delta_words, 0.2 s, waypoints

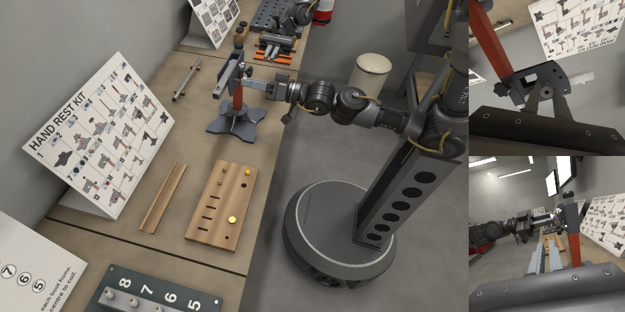R 119 545 875, -33 0 -94, -94 -1 33, 10. L 42 521 711, -94 0 33, -29 -51 -81, 24. Base. Camera 771, 1 77 64, 100 -1 0

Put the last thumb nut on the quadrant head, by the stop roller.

R right 0 open 1 L left 1 close 3 B500500500
